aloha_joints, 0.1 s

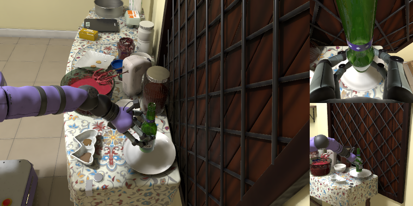R joints -119 -71 -112 105 46 -37 -14, 720 -164 117, 78 -7 -63, -3 -100 7, 44, tips 18 -31 146, 18 29 146, -18 30 146, -18 -31 146. Torso joints 510. Camera 608 -669 769, 17 70 -69, 99 -13 11
[-2.069, -1.232, -1.963, 1.824, 0.809, -0.638, -0.246, 0.35, 0.018, -0.031, 0.146, 0.018, 0.029, 0.146, -0.018, 0.030, 0.146, -0.018, -0.031, 0.146, 0.510]

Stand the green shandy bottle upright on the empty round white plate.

[-2.086, -1.254, -2.001, 1.792, 0.743, -0.605, -0.137, 0.23, 0.018, -0.005, 0.138, 0.020, -0.007, 0.131, -0.016, -0.007, 0.130, -0.016, 0.005, 0.133, 0.511]
